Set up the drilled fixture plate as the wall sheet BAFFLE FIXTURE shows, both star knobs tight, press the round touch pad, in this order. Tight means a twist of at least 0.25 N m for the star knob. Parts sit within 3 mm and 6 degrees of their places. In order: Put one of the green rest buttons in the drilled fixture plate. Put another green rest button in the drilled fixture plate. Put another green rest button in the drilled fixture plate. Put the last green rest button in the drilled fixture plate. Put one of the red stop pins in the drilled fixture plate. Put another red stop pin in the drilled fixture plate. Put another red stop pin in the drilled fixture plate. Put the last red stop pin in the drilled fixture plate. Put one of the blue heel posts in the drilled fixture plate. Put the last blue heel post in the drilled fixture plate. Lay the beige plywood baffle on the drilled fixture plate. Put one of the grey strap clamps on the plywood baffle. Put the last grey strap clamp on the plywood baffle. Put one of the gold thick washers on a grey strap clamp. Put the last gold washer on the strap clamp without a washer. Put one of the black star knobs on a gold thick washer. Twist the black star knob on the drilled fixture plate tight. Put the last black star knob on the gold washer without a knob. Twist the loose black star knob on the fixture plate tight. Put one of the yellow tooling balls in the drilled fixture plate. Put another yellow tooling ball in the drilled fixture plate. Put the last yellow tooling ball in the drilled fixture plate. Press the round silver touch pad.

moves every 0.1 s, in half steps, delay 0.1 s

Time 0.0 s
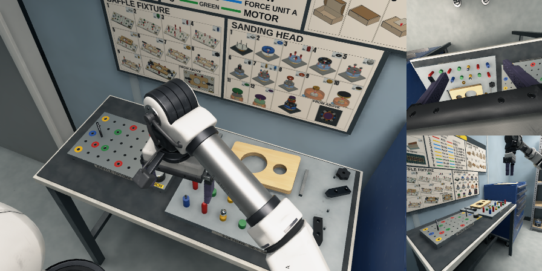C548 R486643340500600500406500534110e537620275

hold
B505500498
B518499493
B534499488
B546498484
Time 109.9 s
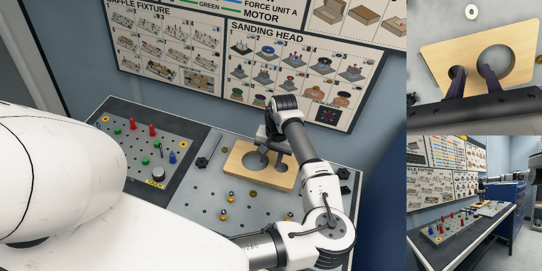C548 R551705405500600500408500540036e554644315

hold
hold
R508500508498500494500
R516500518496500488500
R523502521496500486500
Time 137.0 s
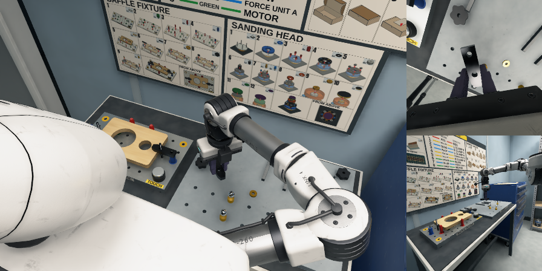C548 R507691389500600499593500537024e550619311

R401500555500476500500
R403500553502476502500
R405498553502476502500
R405498553500476500500
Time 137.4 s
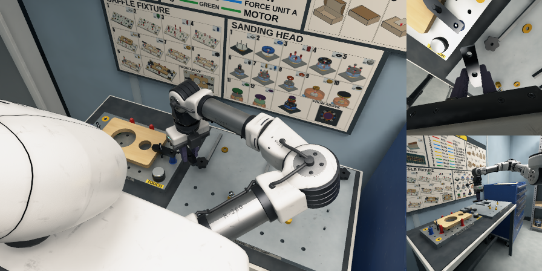C548 R486691401500600499585500553024e545619334

R405498553500476500500
R403498553502476500500
R403500553502478502500
R401500555500478500500
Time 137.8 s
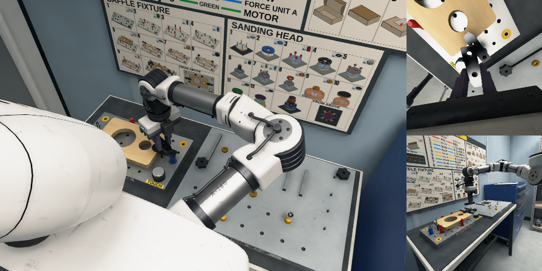C548 R466691412501600499575500567024e534620354

R401500557500478500500
R403498555502478500500
R405498553502478502500
R407496553502478502500
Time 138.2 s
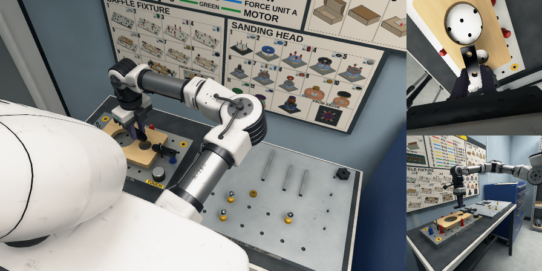C548 R446691424501600499563500578024e518622371

R409498552500480500500
R411500550500482500500
R413504546502482500500
R423508542502484500500
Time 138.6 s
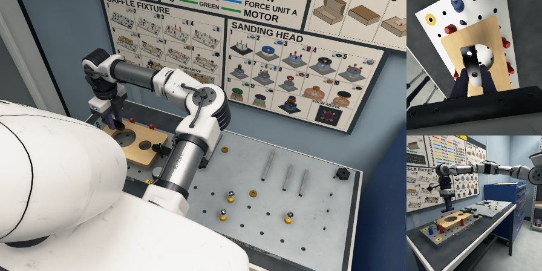C548 R426691435501600499551501586024e499626382

R435508536502488500500
R449510529502492502500
R461514521502492502500
R478518513
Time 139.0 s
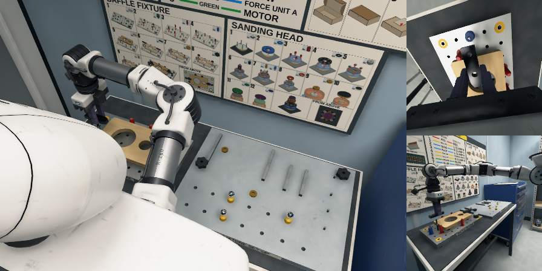C548 R412693443500600500542500591024e484629388

R492518506500498500500
hold
R500504500
hold
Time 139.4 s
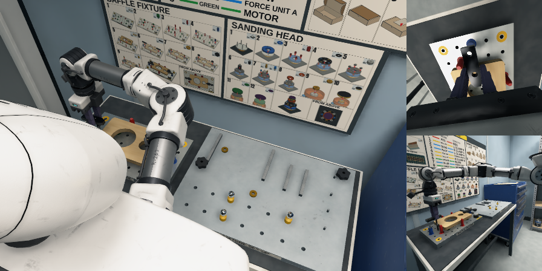C548 R409696444500600500540500592024e481632389

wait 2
R500500500
R500504500
R500508500
R500510500
R500510500
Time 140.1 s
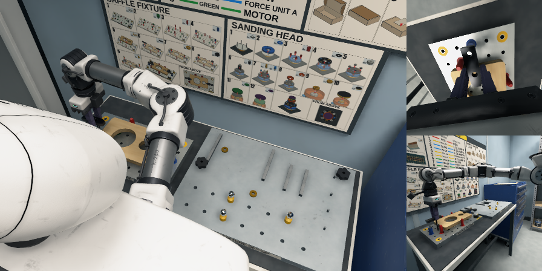C548 R409697444500600500540500592024e481632389

R500510500
R500510500
R500512500
R500512500
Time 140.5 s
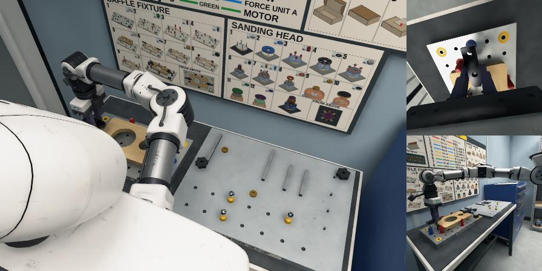C548 R409700444500600500540500592024e481633390

R500512498
R500510498
R500510500
R500510500
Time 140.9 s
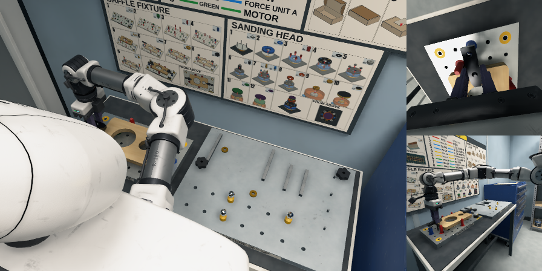C548 R409702444500600500540500592024e481635390

R500510500
R500510500
R500510500
R500510500
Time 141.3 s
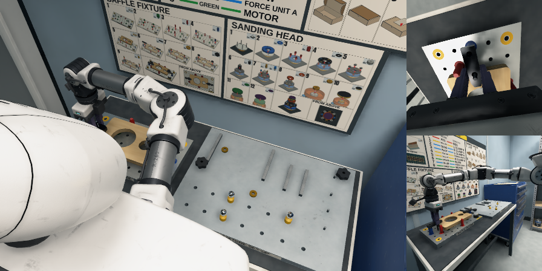C548 R409705444500600500540500592024e481636390

R500506500
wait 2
R500500500500500500515
R500500500500500500508
hold
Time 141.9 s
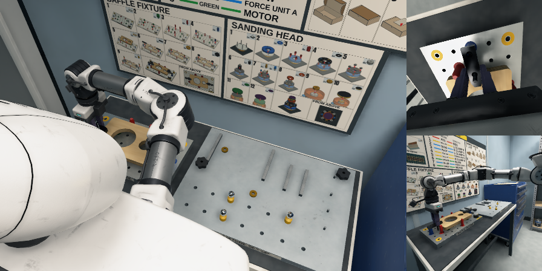C548 R409706444500600500540500592024e481637390

hold
hold
hold
hold
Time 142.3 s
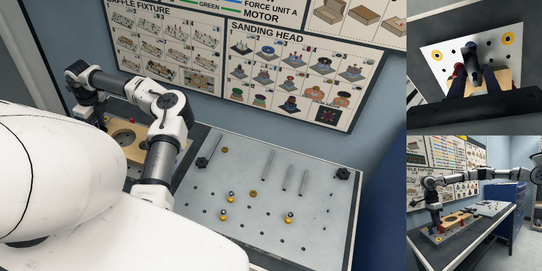C548 R409706444500600500540500592032e481637390

hold
R500496500
R502482500
R512470498
R540468493
R568474488
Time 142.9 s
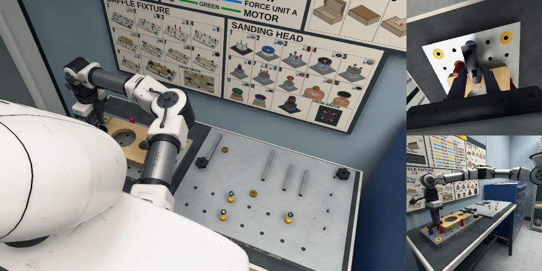C548 R410703444500600500540500592032e482635390

R592482486
R602490485500500500504
R608496485
R610498485
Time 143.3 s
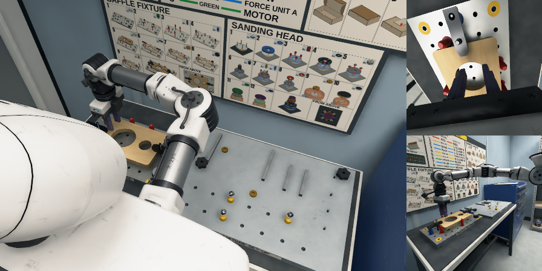C548 R427699441500600501540500592032e497631384

R610498485
R610498483
R612500483
R612500483
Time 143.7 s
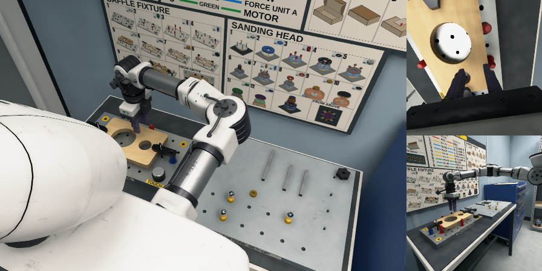C548 R450699438500600501540500592036e515630375

R610500481
R608502481
R608502483
R608502483
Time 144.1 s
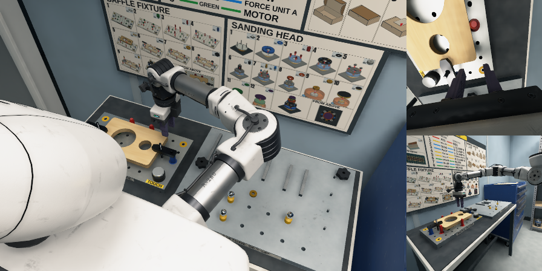C548 R471699434500600500540500592036e529629363

R608502485
R606504487
R604506489
R596510487
